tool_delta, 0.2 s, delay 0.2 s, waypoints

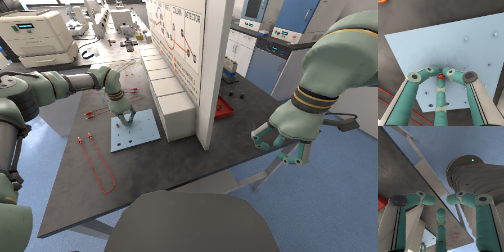R 223 303 210, 0 100 0, -69 0 -73, 24, tips 0 -20 132, 18 10 133, -17 10 132. L -314 484 509, 0 100 0, 74 0 67, 9, tips 0 12 147, 10 -6 147, -11 -6 147. Base. Head 3 45. Camera 1334, 0 71 70, 100 0 0

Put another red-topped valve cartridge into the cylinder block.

R500500500500500500501t500501500i500500500m501500500 L500500500500501500491t500491496i487507492m512507492 B500500500
